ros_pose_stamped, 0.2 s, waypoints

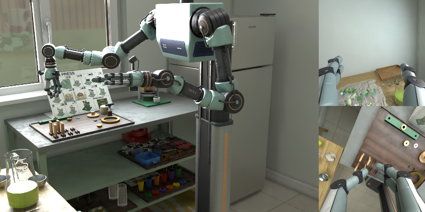R 580 -487 219, -2 -2 -100, -75 -66 2, 17, tips 0 -17 146, 12 16 147, -12 16 147. L 548 250 418, 100 -2 8, -1 -98 -18, 126, tips 0 75 145, 12 -74 147, -12 -74 147. Base. Camera 933 1435 650, -44 -86 -26, -89 46 -1
right_pose: {position: {x: 0.5798, y: -0.4873, z: 0.2192}, orientation: {x: 0.912, y: -0.410, z: -0.004, w: 0.012}}
right_gripper: {position: 0.0167}
right_thumb: {thumb_x: 0.0000, thumb_y: -0.0174, thumb_z: 0.1455}
right_index: {index_x: 0.0115, index_y: 0.0165, index_z: 0.1468}
right_middle: {middle_x: -0.0115, middle_y: 0.0164, middle_z: 0.1469}
left_pose: {position: {x: 0.5485, y: 0.2500, z: 0.4184}, orientation: {x: -0.673, y: 0.068, z: -0.734, w: 0.057}}
left_gripper: {position: 0.1261}
left_thumb: {thumb_x: 0.0000, thumb_y: 0.0751, thumb_z: 0.1454}
left_index: {index_x: 0.0115, index_y: -0.0741, index_z: 0.1465}
left_middle: {middle_x: -0.0115, middle_y: -0.0741, middle_z: 0.1465}
base: {forward: 0.0000, left: 0.0000, turn_left: 0.000}

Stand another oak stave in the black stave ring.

right_pose: {position: {x: 0.5766, y: -0.4715, z: 0.1628}, orientation: {x: 0.832, y: -0.555, z: 0.001, w: 0.006}}
right_gripper: {position: 0.0168}
right_thumb: {thumb_x: 0.0000, thumb_y: -0.0175, thumb_z: 0.1455}
right_index: {index_x: 0.0115, index_y: 0.0166, index_z: 0.1468}
right_middle: {middle_x: -0.0115, middle_y: 0.0165, middle_z: 0.1468}
left_pose: {position: {x: 0.5485, y: 0.2500, z: 0.4184}, orientation: {x: -0.673, y: 0.068, z: -0.734, w: 0.056}}
